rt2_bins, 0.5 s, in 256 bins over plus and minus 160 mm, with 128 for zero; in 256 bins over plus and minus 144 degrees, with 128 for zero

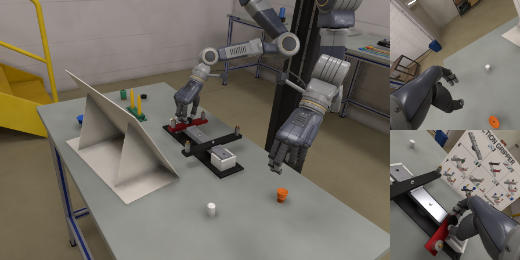R 382 -82 80, 0 1 -100, 97 25 0, 20, tips 15 28 124, 23 64 125, 5 62 125, -10 42 56, -22 41 51. L 421 398 195, 0 0 -100, -97 -24 0, 44, tips 15 -17 124, 23 -76 126, 6 -76 125, -10 -40 66, -21 -39 59. Base. Camera 962 792 635, -50 -71 -50, -83 55 5

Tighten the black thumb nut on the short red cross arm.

0 128 128 128 128 128 97 241 127 128 129 128 128 128 128 128 128 128 129 128 128 128 128 128 128 128 128 128 128 137 128 128 128 128 128 128 128 128 128 128 128 128 128 128 128 128 128 128
